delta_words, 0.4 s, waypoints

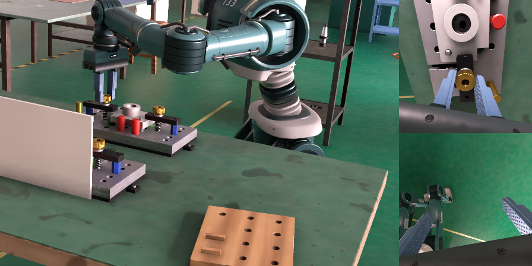R -150 273 2113, 0 100 0, -21 0 98, 110. L -203 446 1532, 0 100 1, -63 0 -78, 29. Base. Camera 539, 3 33 95, 100 -8 0

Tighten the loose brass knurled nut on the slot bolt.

R right 0 L ccw 28 open 15
